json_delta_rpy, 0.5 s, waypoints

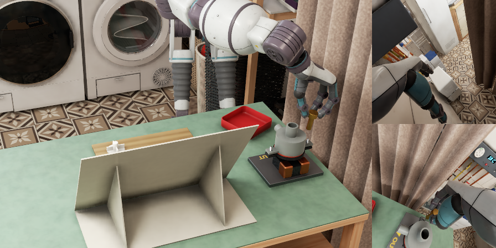R 851 154 183, 0 0 -100, -18 98 0, 15, tips 20 41 152, 34 72 153, 9 80 155. L 572 776 199, 0 0 -100, -100 0 0, 119, tips 21 13 152, 30 -130 154, 6 -130 154. Camera 2231 -368 1035, -84 11 -53, 12 99 2

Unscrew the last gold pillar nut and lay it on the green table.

{"right": {"position": {"x": -44.1, "y": -61.7, "z": 37.3}, "rotation": {"roll": 0.0, "pitch": 0.2, "yaw": -15.0}, "grip": 0.00, "thumb": {"thumb_x": 1.2, "thumb_y": 18.7, "thumb_z": -5.9}, "index": {"index_x": -1.1, "index_y": -3.1, "index_z": -1.0}, "middle": {"middle_x": -0.3, "middle_y": -16.2, "middle_z": -6.2}}, "left": {"position": {"x": -0.2, "y": -0.1, "z": -0.2}}}
